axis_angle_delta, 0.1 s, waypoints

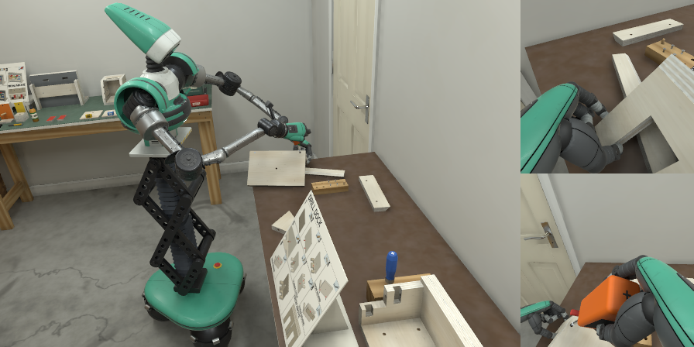R 565 18 258, -2 74 -68, 98 15 13, 35, tips 5 18 124, 23 66 125, 8 70 125, -10 43 55, -22 42 51. L 567 222 29, 0 -57 -82, -100 1 0, 20, tips 15 -23 124, 15 -72 125, 7 -45 63, -10 -43 56, -22 -42 50. Base. Camera 714 -1606 971, -17 86 -48, 99 15 -8

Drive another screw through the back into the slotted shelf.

right position: 0.0 0.0 0.1; rotation: 0.86 -0.48 -0.15 0.1; gripper: 1.9; thumb: 1.0 3.6 -1.0; index: -0.2 -1.6 -0.6; middle: -0.3 -1.9 -0.8; ring: 0.0 -0.1 0.1; little: 0.0 0.0 0.0
left position: 0.0 0.1 0.1; rotation: -0.06 0.66 0.75 0.1; gripper: 0.6; thumb: 0.6 -3.8 -1.6; index: 0.6 4.0 -1.8; middle: 0.0 0.0 0.0; ring: 0.0 0.1 0.0; little: 0.0 0.0 0.0
base: 0.0 0.0 0.0
